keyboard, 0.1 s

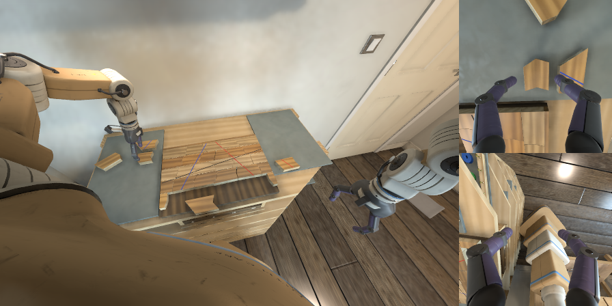R 352 478 153, -1 100 0, 33 0 -94, 79, tips 0 -48 146, 0 47 147. L -407 530 438, -20 98 -4, -22 0 98, 65, tips 0 41 146, 0 -41 147. Base. Camera 605, 0 78 63, 100 0 0

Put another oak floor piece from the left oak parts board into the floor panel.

L> d1 f10 x3 thumb 0 2 0 index 0 -4 0
